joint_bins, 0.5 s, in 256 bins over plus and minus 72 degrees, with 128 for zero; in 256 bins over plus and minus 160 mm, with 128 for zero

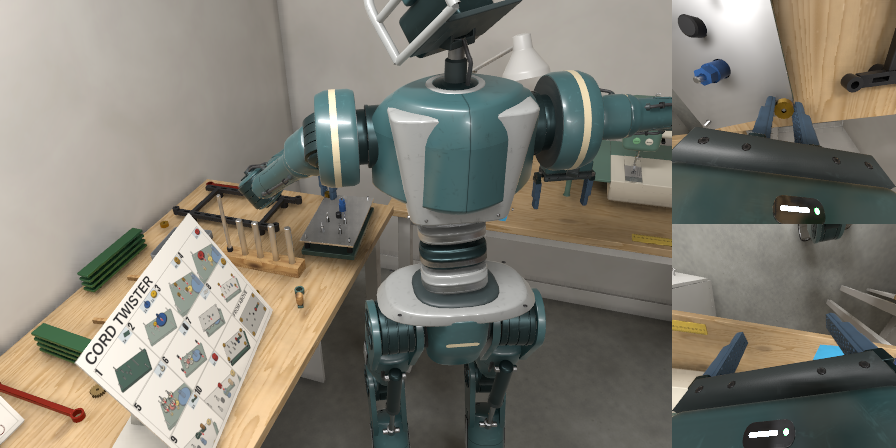R joints 65 88 -92 135 -110 72 -130, 274 -332 111, 0 0 -100, 0 100 0, 110. L joints 40 35 -44 87 51 -98 -12, 490 249 61, 0 0 -100, 71 71 0, 25. Torso joints 447. Base. Camera -903 210 869, 84 2 -55, -3 -100 -7

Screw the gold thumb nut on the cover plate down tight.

128 128 128 128 128 128 128 255 130 130 124 128 131 131 104 49 128 128 128 128
